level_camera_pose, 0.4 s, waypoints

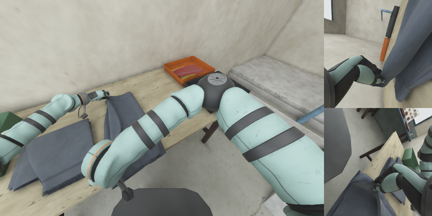R -176 434 68, 10 95 31, -92 21 -34, 0, tips 9 34 105, 16 43 105, 1 42 107. L -324 454 467, 13 75 65, -81 46 -37, 0, tips 13 -32 106, 19 -43 106, 3 -40 107. Base. Head 0 40. Camera 1320, 0 77 64, 100 0 0
R456608267510595531408521466000t500500500i500500500m500500500 L419613367513575565419546463000t500500500i500500500m500500500 B500500500 E500500

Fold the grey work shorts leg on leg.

R458604268510595531408521466001t506525489i499485493m503489494 L420612367513575565419546463000t501484495i498509496m501507496 B500501500
